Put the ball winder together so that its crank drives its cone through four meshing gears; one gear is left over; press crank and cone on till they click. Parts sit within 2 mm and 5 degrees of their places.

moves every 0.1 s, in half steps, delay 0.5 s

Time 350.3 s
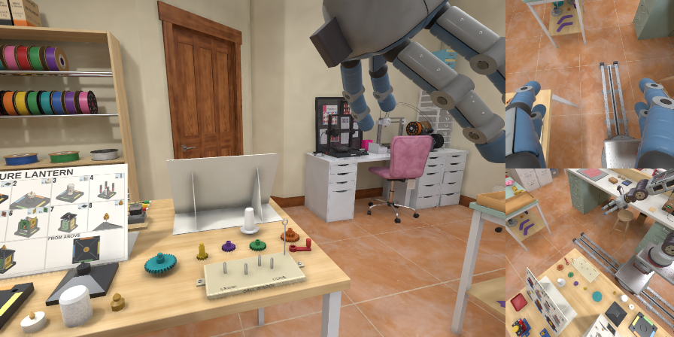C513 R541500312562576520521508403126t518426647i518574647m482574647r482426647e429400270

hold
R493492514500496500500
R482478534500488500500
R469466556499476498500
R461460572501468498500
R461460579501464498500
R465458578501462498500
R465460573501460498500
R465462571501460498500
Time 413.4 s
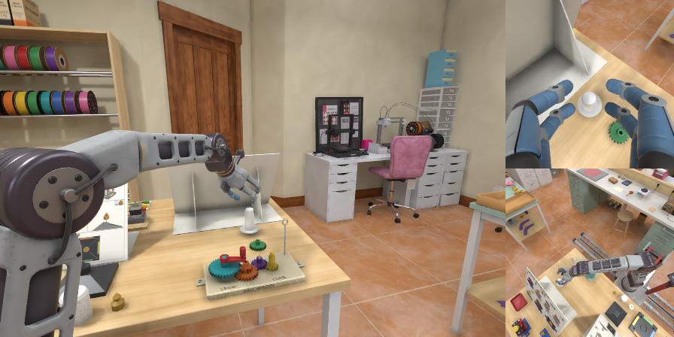C513 R492566451535571561587500451043t518471647i518530647m482529647r482471647e431522327

R502510493
R508520490
R506526492
R503526497
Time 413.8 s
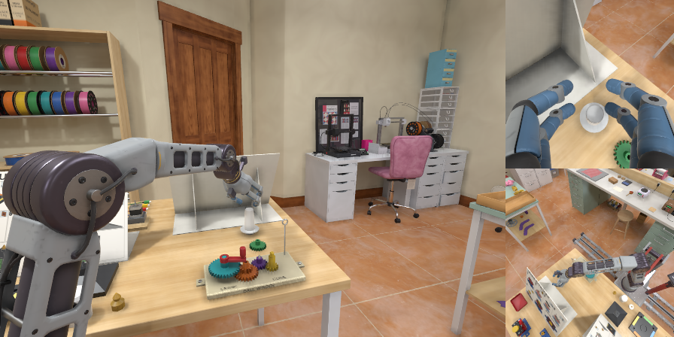C513 R493572457531570564590500457043t518471647i518530647m482529647r482471647e434523331

R500522500
R501518502
R500514500
R500508500t500502500i500498500m500498500r500502500
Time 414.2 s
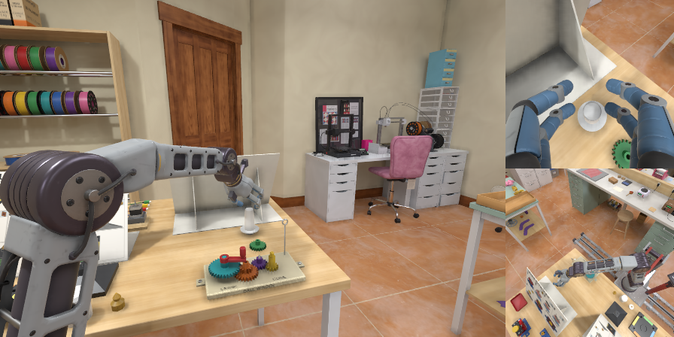C513 R494575456531570565590500457043t518471647i518530647m482529647r482471647e434523331

R500504500t500506500i500495500m500495500r500505500
R500504500i500495500m500495500r500505500
Rt500506500i500495500m500495500r500505500
Rt500506500i500495500m500495500r500505500
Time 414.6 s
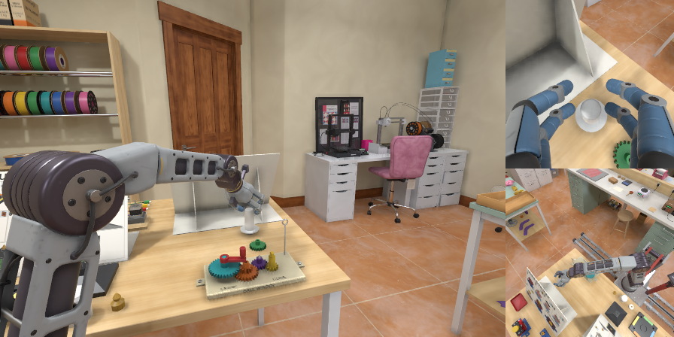C513 R495579456531570565590500457043t518471647i518530647m482529647r482471647e434523331

Rt500506500i500495500m500495500r500505500
Rt500506500i500495500m500494500r500505500
Rt500506500i500495500m500500499r500500499
Rt500506500i500495500m500500499r500500499
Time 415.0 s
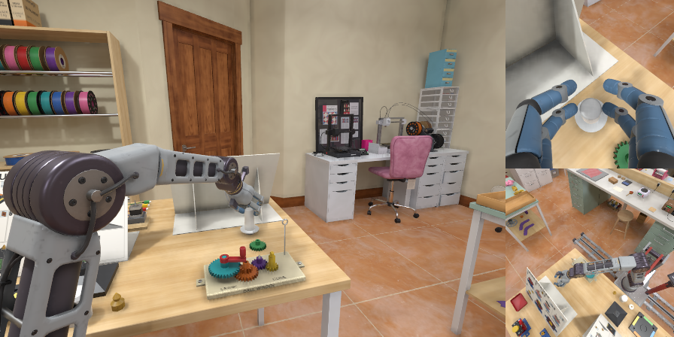C513 R495580456531570565590500457033t518476647i518525647m482525647r482475647e434523331

Rt500506500i500495500
Rt500506500i500494500
Rt500506500i500494500
Rt500505500i500494500
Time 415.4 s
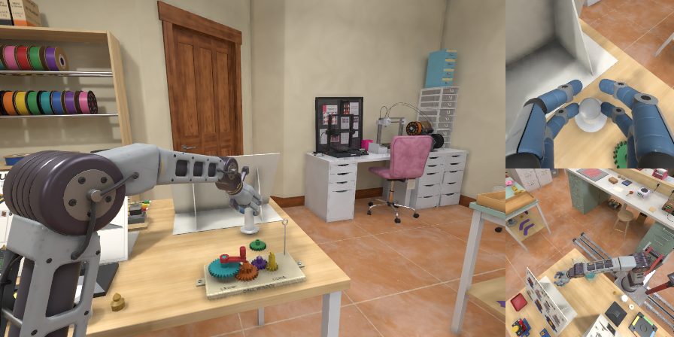C513 R495580456531570565590500457019t518484647i518520647m482522648r482478647e434523331

Ri500494500
Ri500494500
Rt500503498i500497498m500497499r500503499
Rt500508496i500490495m500489497r500510497
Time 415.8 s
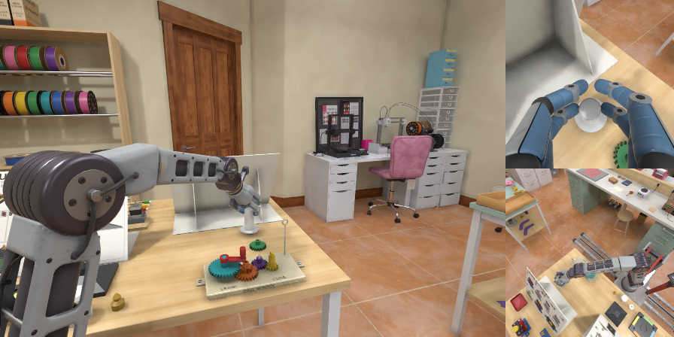C513 R495580456531570565590500457005t518492647i518513647m482523647r482477647e434523331

Rt500513493i500483490m500481493r500518494
Rt500516492i500478488m500477491r500523492
Rt500515492i500478488r500523491
hold
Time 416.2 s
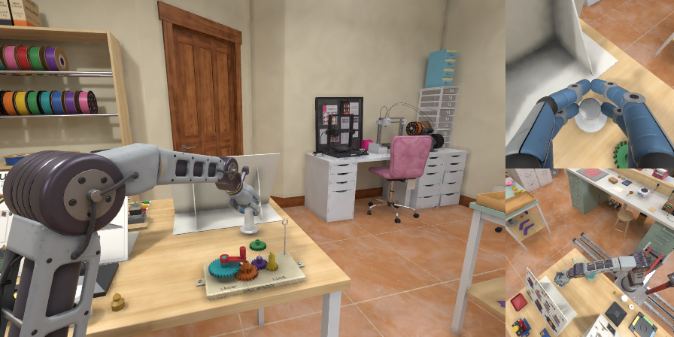C513 R495580456531570565590500457000t518495647i518508648m482523647r482477646e434523331

R500496500500498500500
R499478496
R501458487
R509446464500496500500
R517448440498494501500
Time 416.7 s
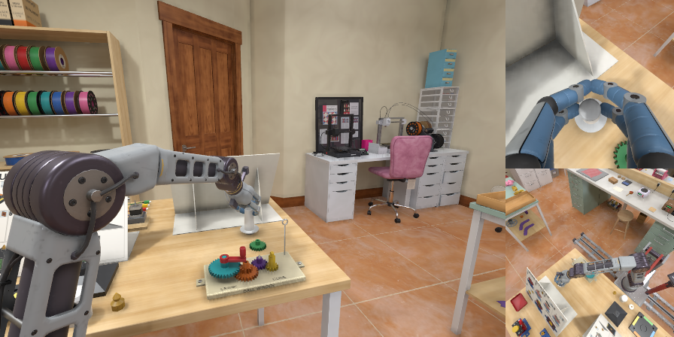C513 R495580456531570565590500457000t518497646i518507646m482521646r482479646e434523331

R524454417500494500500
R525464405500492500500
R528470395500490500500
R529476391498490501500
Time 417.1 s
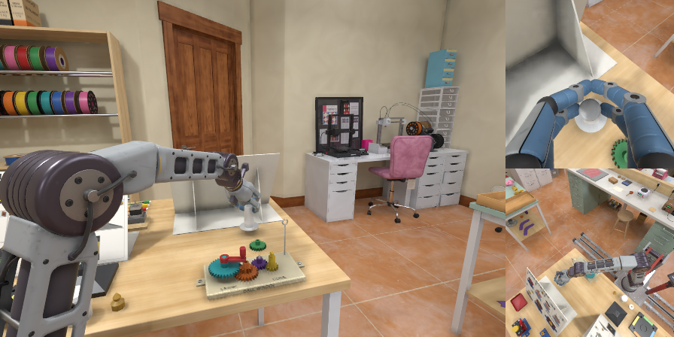C513 R495576455530570565591500458000t518497646i518507646m482521646r482479646e434523330

R529480391498492501500
R530482393498492501500
R529488397500492500500
R526496404500494500500
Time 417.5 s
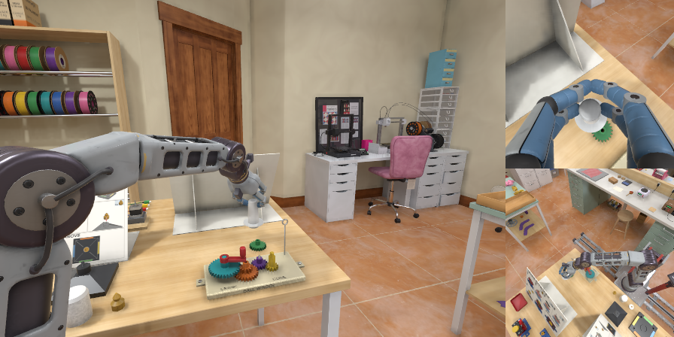C513 R499566439527570566593500462000t518497646i518507646m482520646r482479646e430520318

R518506427498496499500
R512514451
R506514476498498501500
hold
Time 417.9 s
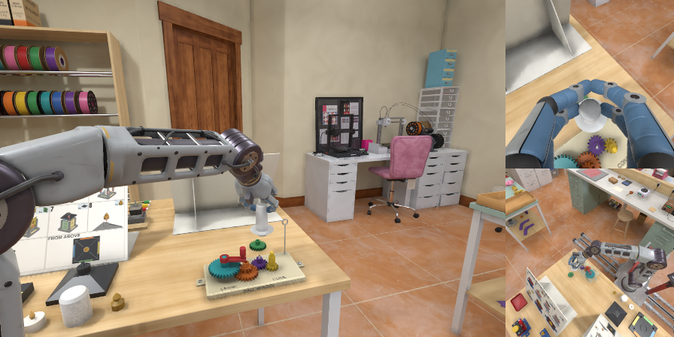C513 R505562416522570568595500469000t518497646i518507646m482520646r482479646e424518306

hold
hold
hold
R500502500
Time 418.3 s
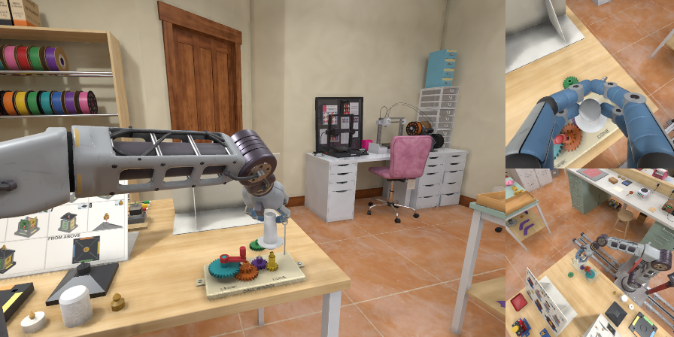C513 R509562400520570568596500472000t518497646i518507646m482520646r482479646e420518301

R502506501
R504510501500502500500
R504512499500506500500
R499510498500514500500
R499510498500526500500
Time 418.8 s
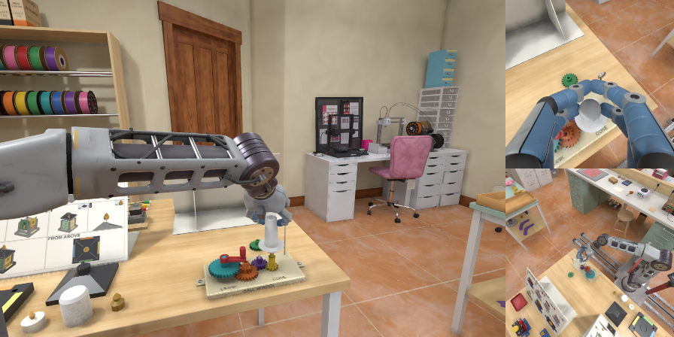C513 R509563399520570568596500473000t518497646i518507646m482520646r482479646e420518301

R500510500500534500500r500521492
R500506500500536500500
R501506502498536501500
R501506502500536500500
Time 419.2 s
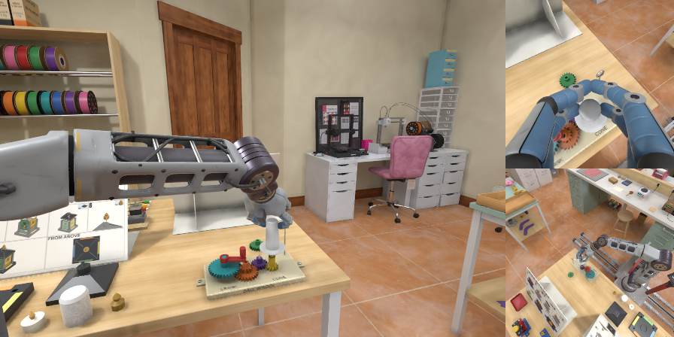C513 R510565399522570568595500470000t518497646i518507646m482521646r482480646e420518302

R501506502500536500500
R500506500500536500500
R500500500500536500500
R500498500500536500500
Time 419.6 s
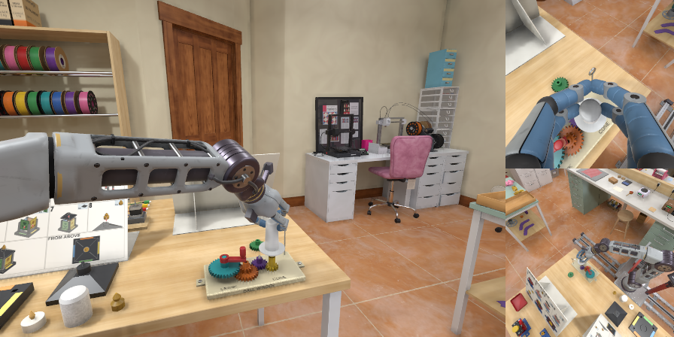C513 R510566398537570561585500448000t518497646i518507646m482521646r482480645e416518298

R500500500500536500500
R500500500500536500500
R500500500500536500500
R502500499500536500500
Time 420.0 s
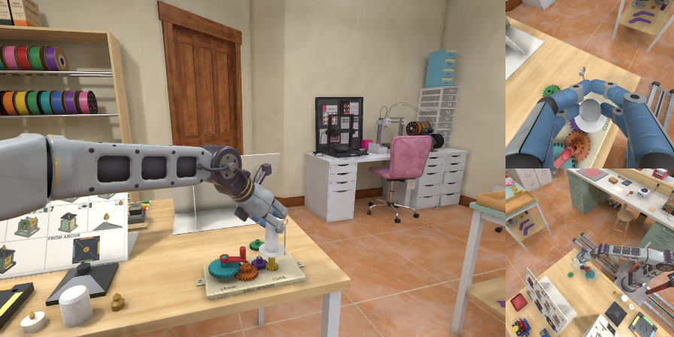C513 R511567398551570549569500428000t518497646i518507646m482521646r482480646e416518297

R500500500500536500500
R500500500500536500500
R500500500
R500504500500492500500
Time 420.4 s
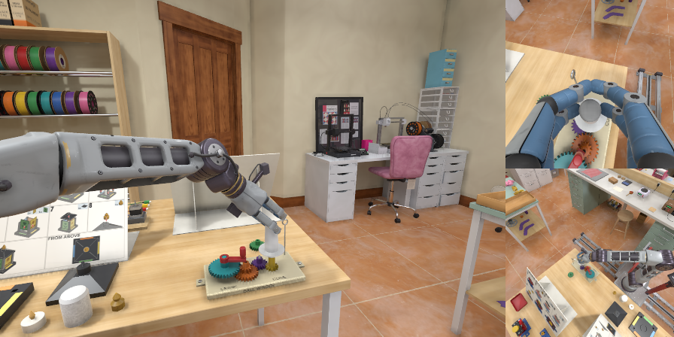C513 R511567398562571534548500412000t518497646i518507646m482521646r482480646e417518298

R500504500500480500500
R499504498
R500508500500496500500
R498508501
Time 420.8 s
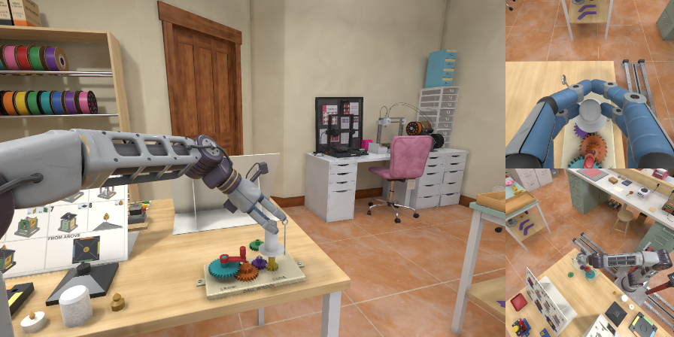C513 R512566397569570518525500403000t518497646i518507646m482521646r482480646e421518303

R498510501
R498506501
R500500500
hold
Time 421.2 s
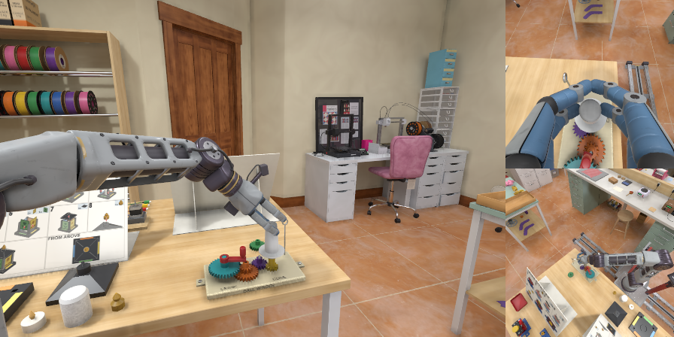C513 R511567397567570523533500406000t518497646i518507646m482521646r482480646e420518302

hold
hold
hold
hold
